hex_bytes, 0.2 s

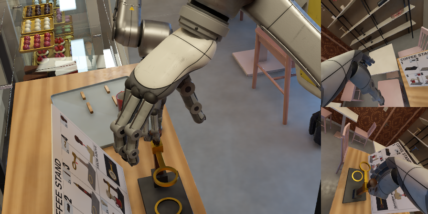R -58 703 883, 0 100 0, -27 0 -96, 25, tips 15 29 134, 25 70 136, 6 71 135, -11 44 67. L -25 393 497, 0 100 0, 83 0 56, 104, tips 9 10 133, 25 -112 135, 7 -113 135, -11 -113 131. Base. Camera 899, -4 58 81, 100 7 0

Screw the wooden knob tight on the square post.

800800800800800800B837F87D080D803836800800839803800800800800800800800800800000800800800800800800800800800800800800800800800
